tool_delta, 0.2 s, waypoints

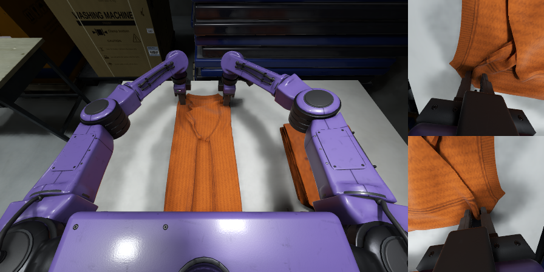R 110 569 531, 0 100 0, 0 0 100, 24. L -105 570 538, 0 100 0, 0 0 -100, 24. Base. Head 0 60. Camera 586, 0 87 50, 100 0 0

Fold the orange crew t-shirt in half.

R500496503500500500494 L500504503499500500493 B500500500
